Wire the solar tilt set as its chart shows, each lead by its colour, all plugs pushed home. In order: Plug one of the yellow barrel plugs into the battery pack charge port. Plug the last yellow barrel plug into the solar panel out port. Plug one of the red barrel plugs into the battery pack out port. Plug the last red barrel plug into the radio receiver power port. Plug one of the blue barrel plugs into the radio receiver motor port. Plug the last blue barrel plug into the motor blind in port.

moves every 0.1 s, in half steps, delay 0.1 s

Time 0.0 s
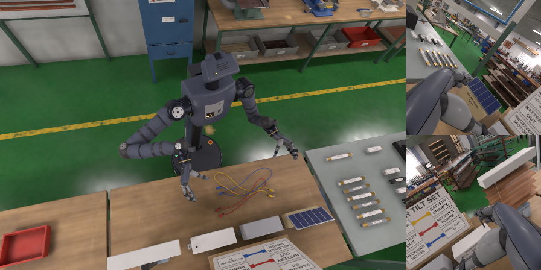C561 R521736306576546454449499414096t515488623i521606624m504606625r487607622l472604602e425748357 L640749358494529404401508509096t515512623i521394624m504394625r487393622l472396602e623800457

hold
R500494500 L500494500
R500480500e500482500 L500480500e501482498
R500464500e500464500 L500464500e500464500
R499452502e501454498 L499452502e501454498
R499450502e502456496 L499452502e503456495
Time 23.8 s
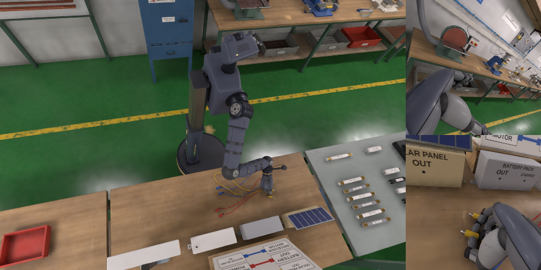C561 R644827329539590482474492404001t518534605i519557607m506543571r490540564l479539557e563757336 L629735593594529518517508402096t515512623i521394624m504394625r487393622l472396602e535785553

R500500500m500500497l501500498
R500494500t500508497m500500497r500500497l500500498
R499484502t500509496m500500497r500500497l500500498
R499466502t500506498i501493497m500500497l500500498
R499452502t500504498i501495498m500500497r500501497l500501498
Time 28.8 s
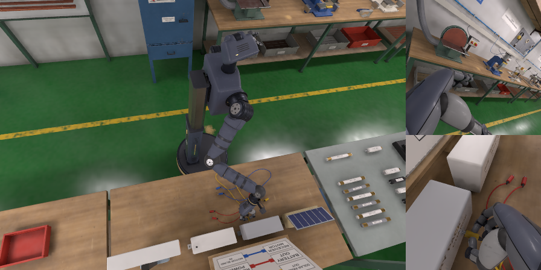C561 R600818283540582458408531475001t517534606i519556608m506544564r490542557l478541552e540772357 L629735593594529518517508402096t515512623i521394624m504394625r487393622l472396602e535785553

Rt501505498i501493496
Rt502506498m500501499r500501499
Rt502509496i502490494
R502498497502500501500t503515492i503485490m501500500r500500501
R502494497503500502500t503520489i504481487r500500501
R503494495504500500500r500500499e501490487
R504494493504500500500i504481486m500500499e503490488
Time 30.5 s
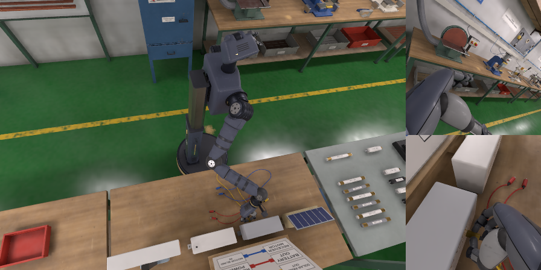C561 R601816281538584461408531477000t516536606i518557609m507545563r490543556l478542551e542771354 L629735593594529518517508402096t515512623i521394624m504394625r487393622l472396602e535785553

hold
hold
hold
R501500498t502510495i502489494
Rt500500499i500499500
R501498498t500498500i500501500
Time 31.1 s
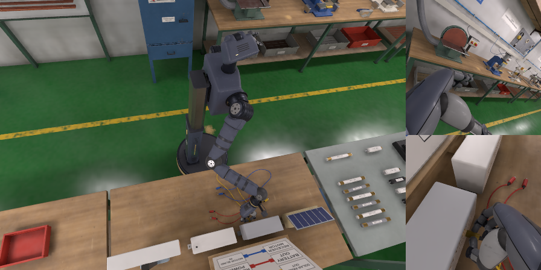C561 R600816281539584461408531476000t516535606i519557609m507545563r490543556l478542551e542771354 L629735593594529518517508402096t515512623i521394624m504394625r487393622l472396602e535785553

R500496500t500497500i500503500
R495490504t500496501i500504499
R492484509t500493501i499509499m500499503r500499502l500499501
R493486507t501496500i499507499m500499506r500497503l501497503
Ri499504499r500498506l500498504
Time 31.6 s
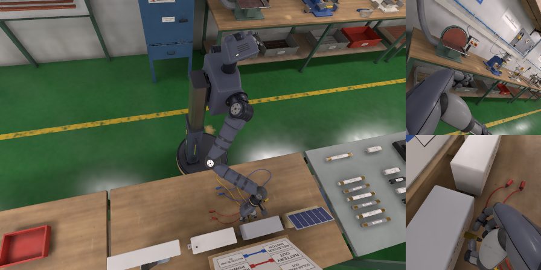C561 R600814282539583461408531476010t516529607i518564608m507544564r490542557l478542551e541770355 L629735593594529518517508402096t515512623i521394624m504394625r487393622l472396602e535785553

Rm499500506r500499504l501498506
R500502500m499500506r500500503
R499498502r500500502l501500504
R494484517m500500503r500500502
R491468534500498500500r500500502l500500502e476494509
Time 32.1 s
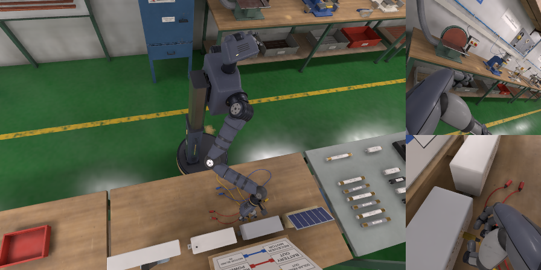C561 R599813282539583461408531476012t517528606i517566608m506543573r490540562l479539558e540770355 L629735593594529518517508402096t515512623i521394624m504394625r487393622l472396602e535785553

R492454554499496502500r500500502e467492512
R496450566498490503500r500500502e468492513
R516466562497478505500r500500502e473490509
R534488552495466508500
R545502542494462510500
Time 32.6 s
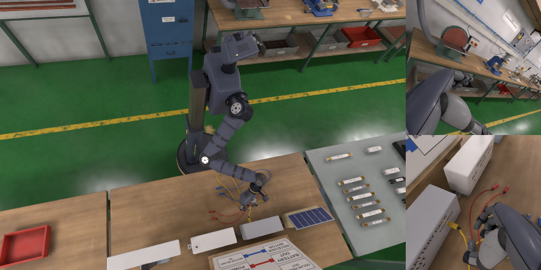C561 R600803297541584463411528464012t517528606i517566608m506543574r490540565l478539559e533768358 L629735593594529518517508402096t515512623i521394624m504394625r487393622l472396602e535785553

R546508536494460510500
R547508534494460510500e496482483
R544508535494460510500e498480480
R543508536494460510500e500482481
R543510536494460510500e504484482
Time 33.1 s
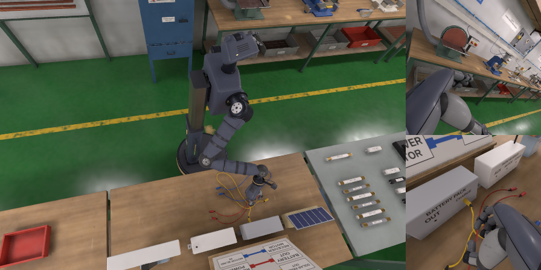C561 R612805307544586474428516433012t517528606i517566608m506543574r490540566l478539559e532764355 L629735593594529518517508402096t515512623i521394624m504394625r487393622l472396602e535785553

R544510535494460510500e508484479
R544510535494460510500e512484477
R544510535494460510500e515484476
R545512533494462510500e520486475
R546518531495464508500e525488475
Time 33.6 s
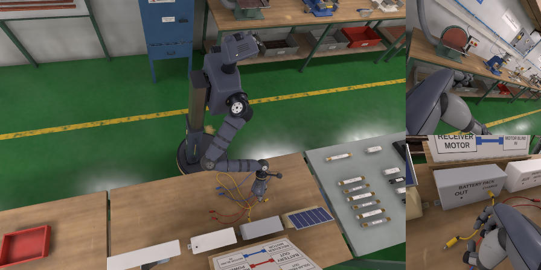C561 R624808317543589484456505410012t517528606i517566608m506543574r490540566l478539559e534760349 L629735593594529518517508402096t515512623i521394624m504394625r487393622l472396602e535785553

R547526527495468508500e530494479
R538532514497480505500e529504487
R526534504499492502500e522510495
R512522500
hold
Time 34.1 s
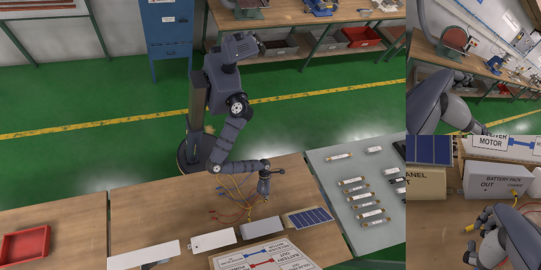C561 R634816322540591490474500403012t517528606i517566608m506543574r490540566l478539559e541760344 L629735593594529518517508402096t515512623i521394624m504394625r487393622l472396602e535785553

hold
hold
R499500494500492500500
R496502488500484500500
R492500483500474500500e467478503
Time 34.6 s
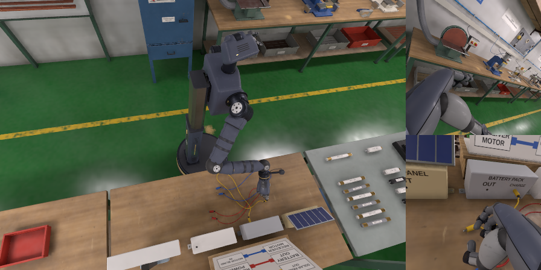C561 R634816321541591491478500403012t517528606i517566608m506543574r490540566l478539559e541760344 L629735593594529518517508402096t515512623i521394624m504394625r487393622l472396602e535785553

R489500479500468500500e458482511
R486498477500464500500e453486518
R486498477500462500500e454490521
R487498475498460499500e461488518
R489500476499460497500e469482511
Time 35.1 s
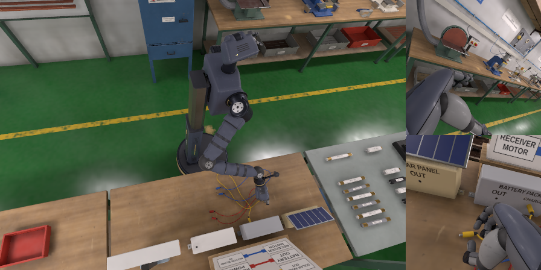C561 R631816316541591504509501400012t517528606i517566608m506543574r490540566l478539559e531755347 L629735593594529518517508402096t515512623i521394624m504394625r487393622l472396602e535785553

R488500474501462498500e477476502
R488498474500462500500e485468490
R489500476500462500500e495458478
R492500479500466500500e502450471
R493500484500476500500e504464479
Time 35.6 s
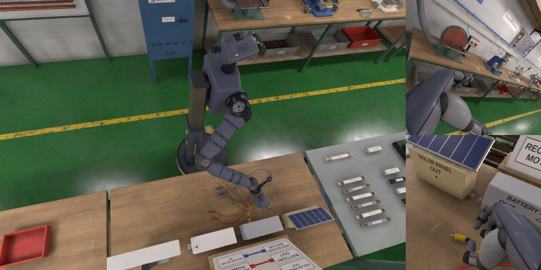C561 R628816310537591519543501410012t517528606i517566608m506543574r490540566l478539559e526747346 L629735593594529518517508402096t515512623i521394624m504394625r487393622l472396602e535785553

R496500488500484500500e501486491
R497500493498490499500
hold
R499500502500500500500
hold
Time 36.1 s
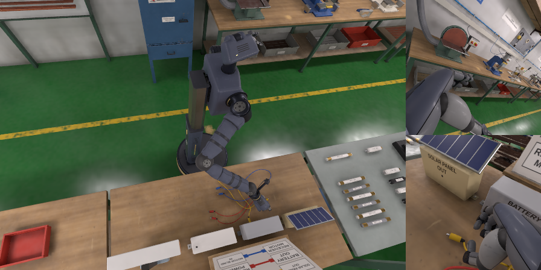C561 R627816308535591522553500415012t517528606i517566608m506543574r490540566l478539559e526742343 L629735593594529518517508402096t515512623i521394624m504394625r487393622l472396602e535785553

R503502502
R512508507e504528512
R521516515e508550521
R526524519501498498500e514562527
R524528518e516558527
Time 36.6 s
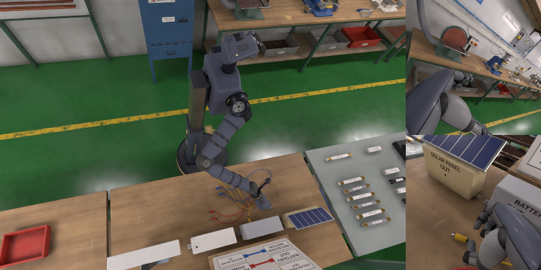C561 R630818310536591522553500415012t517528606i517566608m506543574r490540566l478539559e527748345 L629735593594529518517508402096t515512623i521394624m504394625r487393622l472396602e535785553

R518528513e514542518
R510526506
R503526502
R500522500
R499514502
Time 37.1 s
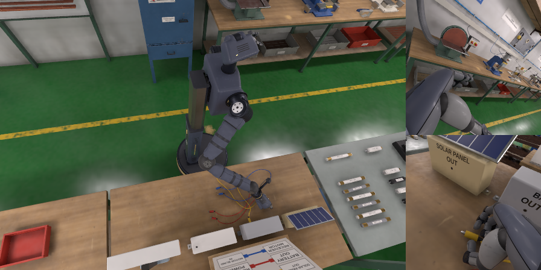C561 R633826313536590523554500416012t517528606i517566608m506543574r490540566l478539559e531758349 L629735593594529518517508402096t515512623i521394624m504394625r487393622l472396602e535785553

hold
Ri500499500
hold
Rt500504500i500496500
Ri500495500
hold
Rt500502500i501495500
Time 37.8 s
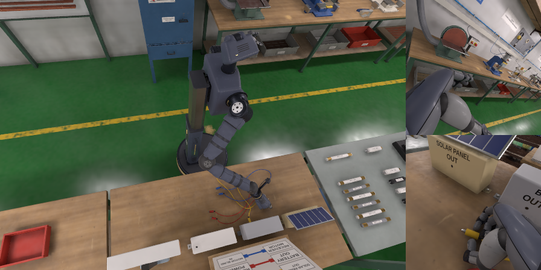C561 R633827313536590523554500416008t518531606i518563608m506543574r490540566l478539559e531759349 L629735593594529518517508402096t515512623i521394624m504394625r487393622l472396602e535785553

Rt500502500i501495500
hold
Rt500502500
R500500500t500501499i500498499
R500492500t500504498i500495497m500500497r500500497l501501498
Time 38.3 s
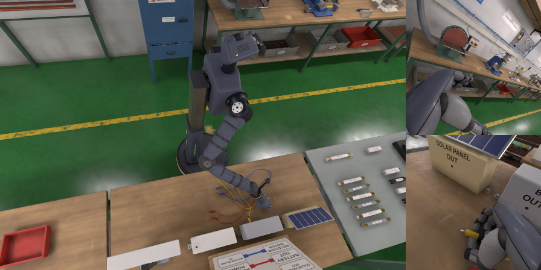C561 R633827313536590523554500416003t518533606i519558608m506543574r490540566l478539559e531759350 L629735593594529518517508402096t515512623i521394624m504394625r487393622l472396602e535785553

R500482500t501505497i501494496
R500466500t500502499i500497498m500500497r500500497l501501497e491496504
R499454502t500503499i500497499m500500497r500500497l500500498e489502510
R497452501m500500497l500500498e490508515
R500460500m500500497r500500497l500500498e495512516
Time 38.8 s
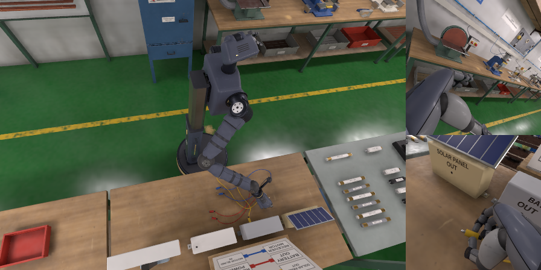C561 R633820313536590523553500415002t518534606i518558607m506544570r490540562l479540557e529758350 L629735593594529518517508402096t515512623i521394624m504394625r487393622l472396602e535785553

R500478500m500500497r500500497l500501498e499508509
Re501504503
Rm500500497r500501498l500501498
hold
R502500501500502500500
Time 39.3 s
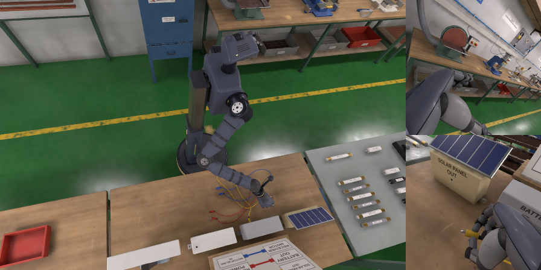C561 R633815313536590523554500416002t517534606i518558608m506544566r490541559l478541554e528760353 L629735593594529518517508402096t515512623i521394624m504394625r487393622l472396602e535785553

R506498501503508499500i501496498m500501500r500501499
R512498503504516498500
R518500504504526498500
R524500508505536496500
R527498510505540496500l500500499
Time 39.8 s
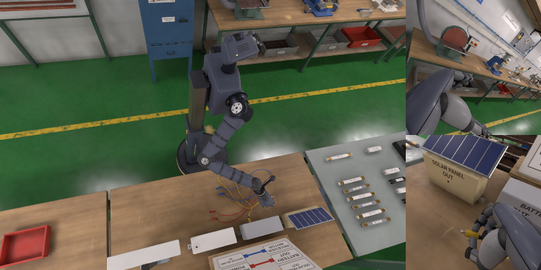C561 R635815313540589521543502410002t517534606i519558608m506544565r490542557l478541553e531766357 L629735593594529518517508402096t515512623i521394624m504394625r487393622l472396602e535785553

R529500511505540496500t501504499i501495498m500500499r499501499
R530500509506540494500t501505498i501494497m500500498
R530500509508542495500i501493497
R529500511508542495500t502507497l500501499
R529500511505542496500t502508496i501493496e563538539
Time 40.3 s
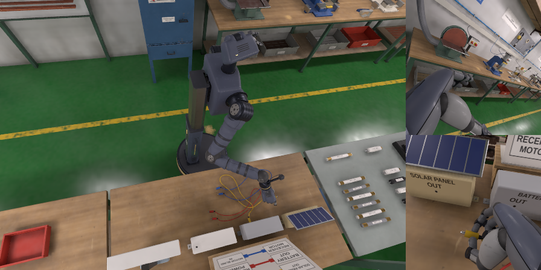C561 R643814315550586509507506400002t517534606i519557607m506545563r490543557l478541552e544782370 L629735593594529518517508402096t515512623i521394624m504394625r487393622l472396602e535785553

R530500512505542496500r500501499
R531500510508542495500t501509496i501492496
R531500510508540495500
R531500510508540495500
R531502510507542497500t501507497m500501500
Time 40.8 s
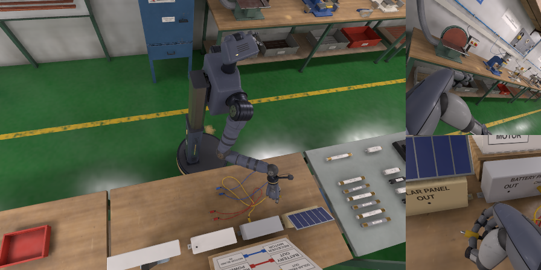C561 R651814317554584494470513406001t517535606i518557608m506545563r490543556l478542551e563791380 L629735593594529518517508402096t515512623i521394624m504394625r487393622l472396602e535785553

R530500512505542496500t501504498i501495498e564504511
R530500512506542494500t501505498e554498496
R530500509506542494500e562496503
R530502509508540495500t501504499i501496498
R530500509508540495500m500499501r500499501l501499501
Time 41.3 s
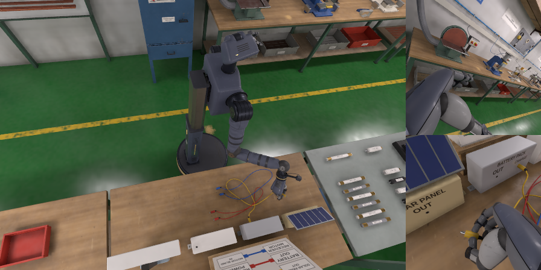C561 R659814319553582478437520425002t517534606i519557608m506545563r490543556l478542551e580792384 L629735593594529518517508402096t515512623i521394624m504394625r487393622l472396602e535785553

R531500510508542495500t501504498
R532498508508542495500
R532500508507540497500e580480524
R531500503505540496500
R535506486505536496500
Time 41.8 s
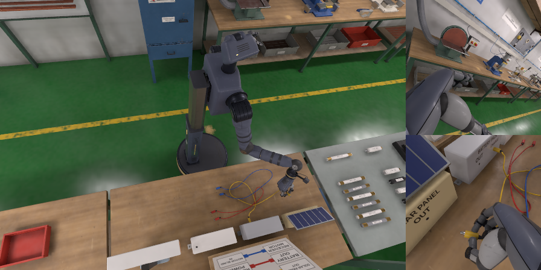C561 R667814321545582464415528455002t517534606i519557608m506544564r490542557l478541552e601789390 L629735593594529518517508402096t515512623i521394624m504394625r487393622l472396602e535785553

R535510463505530496500
R526514455504518498500
R515512457t501505498i500495498
R506506475t502506497i501494497
Rt501505498m500501499r500501499l500501499
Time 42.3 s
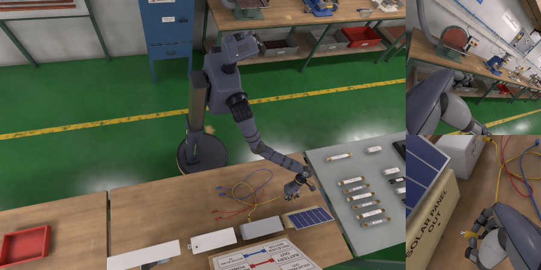C561 R675817313539582458408531476002t517534606i519557608m506544564r490542557l478541552e615781386 L629735593594529518517508402096t515512623i521394624m504394625r487393622l472396602e535785553

Rt500504498i501495498
hold
R498500499500502500500m500500501r500500501l501499501
R500500496m500499501
R506500483500504500500
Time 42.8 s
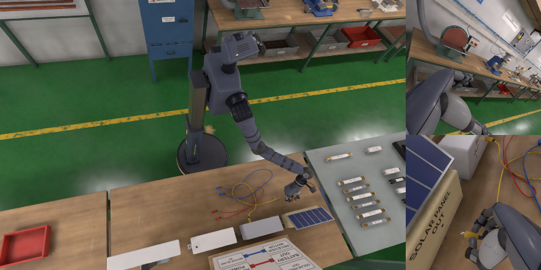C561 R675817312539582458408531476002t517534606i519557608m506545563r490543556l478542551e616781385 L629735593594529518517508402096t515512623i521394624m504394625r487393622l472396602e535785553

R509498470500506500500
R511496467503508499500
R509496470503506499500
R507498478
R505500484
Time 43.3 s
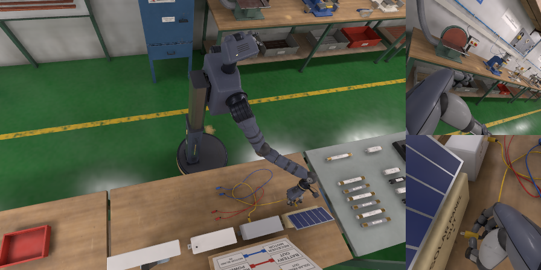C561 R677817305537582457407532481002t517534606i519557608m506544564r490543557l479541552e620775380 L629735593594529518517508402096t515512623i521394624m504394625r487393622l472396602e535785553

R504500486
R503498488
R503498492
Rt501505498i501495497
Rt501506498i501494497r500500499
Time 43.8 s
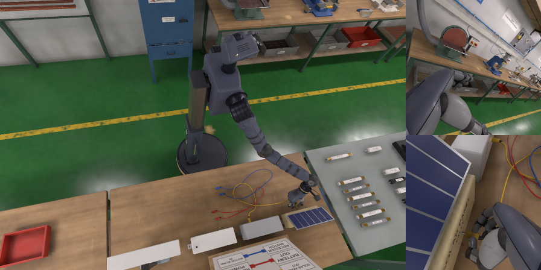C561 R678817302537582457407532482001t517534606i519557608m506544564r490543557l479541552e622773377 L629735593594529518517508402096t515512623i521394624m504394625r487393622l472396602e535785553

Rt501507497i501493496m500500499l500501499
Rt502509496i502491495
Rt502515492i503486491m500500501l500500501
R500498496502500501500t503520488i504481487m500500501l500500501
R501498494m500501500l501500500
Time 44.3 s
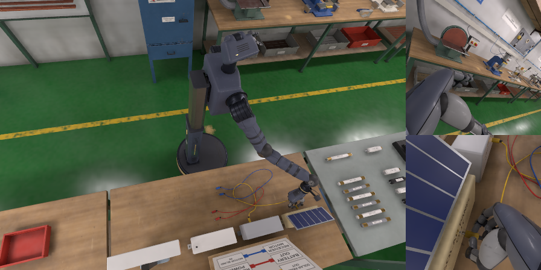C561 R678817302537582457407532482001t517535606i519557608m506544563r490543556l478542551e622773377 L629735593594529518517508402096t515512623i521394624m504394625r487393622l472396602e535785553

R504496493l500500499
R506496487i504480486
R507496478m500500499
R509494475
R509494475
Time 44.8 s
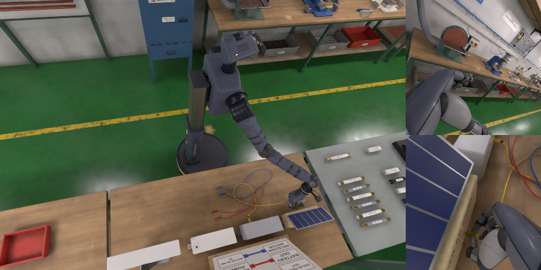C561 R678817301536583458407531482000t516536606i518557609m506545563r490543556l478541551e623771376 L629735594594529518517508402096t515512623i521394624m504394625r487393622l472396602e535785553

R507494481
hold
R505498489
R501498494
R500500496
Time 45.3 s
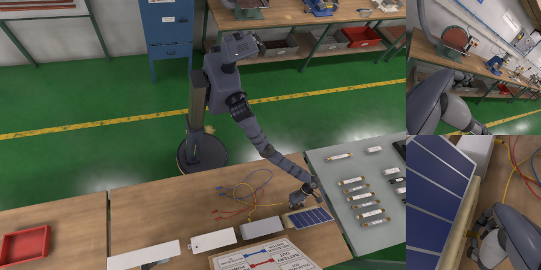C561 R678816300536583458407531482000t515536606i518557609m506545563r490543556l478541551e624770375 L629735594594529518517508402096t515512623i521394624m504394625r487393622l472396602e535785553

R498500499500500500500
hold
hold
R499500497t503515491i503484490
R500500496t501505497i501494497
R499498497t500499500i500501500
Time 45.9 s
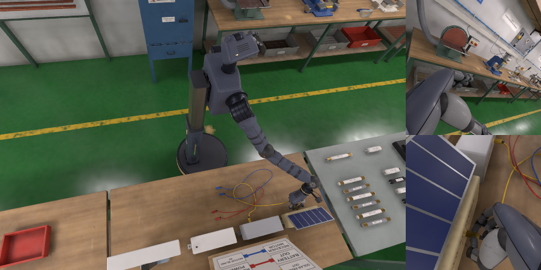C561 R678816300536583458407531482000t516536606i519557609m506545563r490543556l478541551e623771375 L629735593594529518517508402096t515512623i521394624m504394625r487393622l472396602e535785553

R498496499t500498500i500502500
R496488502t500496501i500503500
R493482507t500495501i499504500
R495486508t501494501i499507499m500499505r500499502l501498502
R497494505t501497500m500498507r500498506l501498505
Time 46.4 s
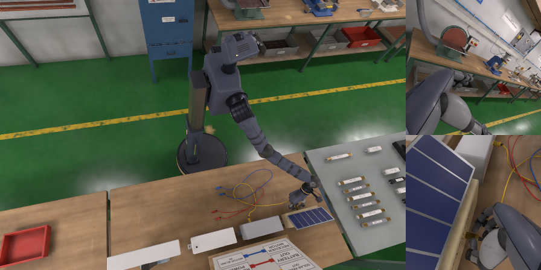C561 R678814300536583457407532482006t516532607i518560609m506545563r490543556l478541551e623772376 L629735593594529518517508402096t515512623i521394624m504394625r487393622l472396602e535785553

Rm500499508r500499505l500499504
Rt501500499m500500506r500499503l500499503
Rm500500504r500500502l500500502
Rm500500503r500500502
R496490510r500500502l501500502
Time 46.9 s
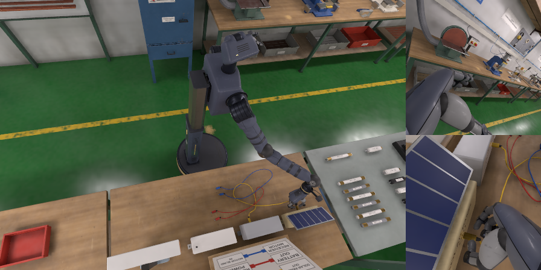C561 R677813301536583458407531482012t517529606i518566608m506544572r490541562l478539556e622772377 L629735593594529518517508402096t515512623i521394624m504394625r487393622l472396602e535785553

R494478525r500500502
R490462543500498500500r500500502l501500502
R485450559500496500500l500500502
R484450570499488502500r500499501e472532537
R492460577498474503500r500499501e467534541
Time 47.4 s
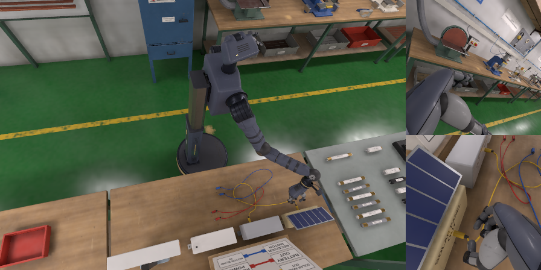C561 R675806309537583458407532481012t517529606i518566608m506544574r490541565l479539559e620777383 L629735593594529518517508402096t515512623i521394624m504394625r487393622l472396602e535785553

R499472577498464503500e473532554
R502482572498462503500e473528554
R505486567496462502500e462526531
R506488565495460504500e457524513
R504488566497460505500e459522512
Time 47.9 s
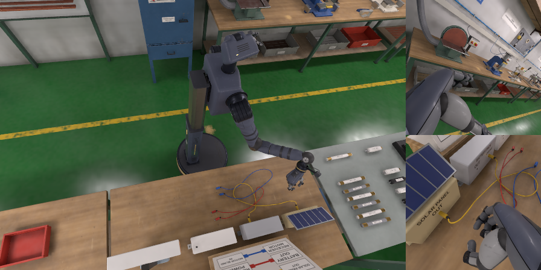C561 R675798329546583468417529453012t517529606i518566608m506544574r490540566l478539560e611785394 L629735593594529518517508402096t515512623i521394624m504394625r487393622l472396602e535785553

R504486566498460503500
R504486566498460503500
R505484567496460502500
R506486565496460502500
R508486564498460503500e473510502
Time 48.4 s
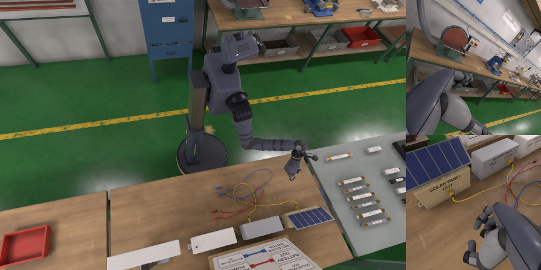C561 R676794348552584484439524425012t517529606i518566608m506544574r490540566l478539560e602790398 L629735593594529518517508402096t515512623i521394624m504394625r487393622l472396602e535785553

R508486564498460503500
R506488565498460503500
R505490567498460503500
R504490566498460503500
R505488564498460503500e484504495
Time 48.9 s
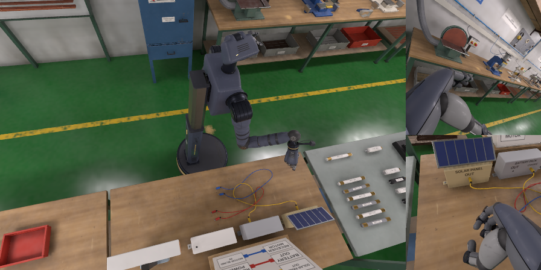C561 R678791366552585501470520407012t517529606i518566608m506544574r490540566l478539560e596792399 L629735593594529518517508402096t515512623i521394624m504394625r487393622l472396602e535785553

R505488564496460502500
R506486565496460502500
R507486568498460503500
R507486568498460503500
R508486566498458503500
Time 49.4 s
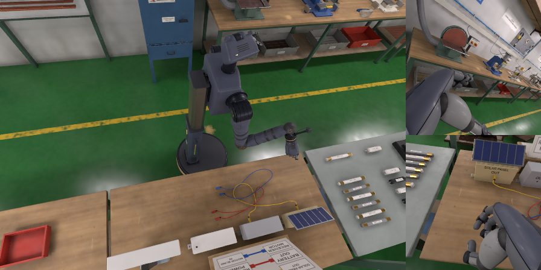C561 R679788385546587517505516401012t517529606i518566608m506544574r490540566l478539560e593793399 L629735593594529518517508402096t515512623i521394624m504394625r487393622l472396602e535785553

R509486565498458503500e509498489
R509486565499460502500e515494469
R509486562499462502500e521490454
R507486556498464503500e524488465
R507490549498470503500e520490487
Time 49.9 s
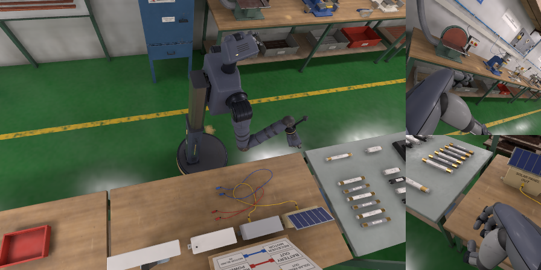C561 R681784403535589530541514410012t517529606i518566608m506544574r490540566l478539560e596791394 L629735593594529518517508402096t515512623i521394624m504394625r487393622l472396602e535785553

R505492538499478502500
R502494523500486500500
hold
R500500500
hold
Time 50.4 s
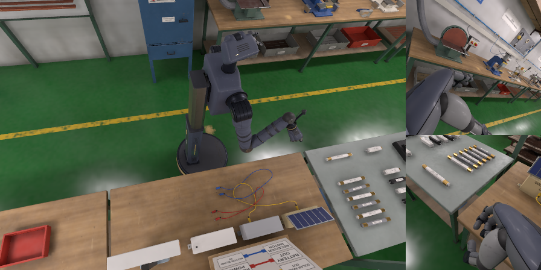C561 R682782412528590534556514418012t517529606i518566608m506544574r490540566l478539560e599790392 L629735593594529518517508402096t515512623i521394624m504394625r487393622l472396602e535785553

hold
Lm500501500
Li498500500m500515500r500508501l500501501
Li496500500m500547485r500538496l502520507
Li495500500m501555465r502563471l505552499
R500500500 Lm502543453r502555450l507563472
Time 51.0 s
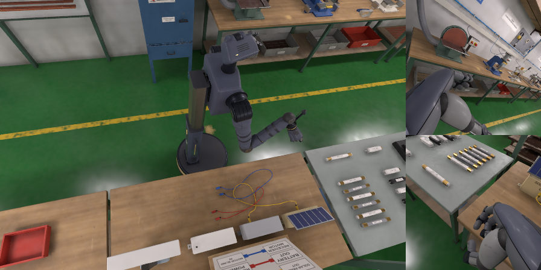C561 R682782412528590534556514418012t517529606i518566608m506544574r490540566l478539560e599790392 L629735593594529518517508402094t515512623i519394624m504413624r487406623l472400605e535785553

Li498500500m502519463r502528451l505543452
Lr501505472
Ll500500481
Lr500500497
Lr500500498l501500498 B498500500
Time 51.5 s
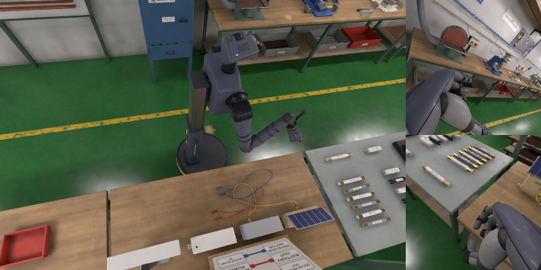C561 R682782412528590534556514418012t517529606i518566608m506544574r490540566l478539560e599790392 L629735593594529518517508402072t515512623i516395624m506457575r490460568l478461562e535785553

B491500500
B480500500
B469500500
B460500500
B452500500
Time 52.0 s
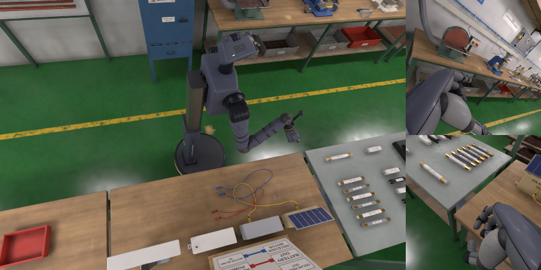C561 R676783410527590534556514418012t517529606i518566608m506544574r490540566l478539560e592790390 L622736592594529518517508402072t515512623i516395624m506457575r490460566l479461560e528785551

B445500500
B439500500
B434500500
B432500500
B431500500
